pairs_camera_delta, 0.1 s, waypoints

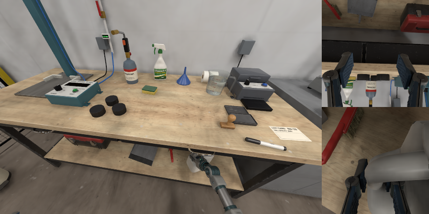R 261 403 871, -26 1 97, 95 -20 26, 23. L -328 281 260, 5 15 99, -100 -7 6, 66. Base. Camera 1285, 0 -77 -64

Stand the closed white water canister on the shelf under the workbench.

R: position x=+4 y=+5 z=+14 rotation rx=+0.1 ry=+1.7 rz=-0.3 grip=-22 | L: position x=+0 y=+1 z=+0 rotation rx=-0.1 ry=+0.1 rz=-0.1 | base forward=-1 left=+0 turn_left=+0.0
